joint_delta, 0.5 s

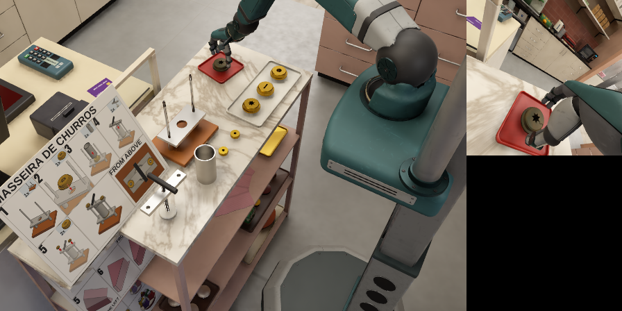R joints 25 73 79 -9 0, 656 -257 59, 0 0 -100, 91 -42 0, 67, tips 15 6 125, 21 88 126, 4 88 126. Torso joints 938. Base. Camera -27 812 1135, 32 -53 -78, -86 -51 0

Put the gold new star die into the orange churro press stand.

R495407681412500501t500500500i500500500m500500500 B500500500
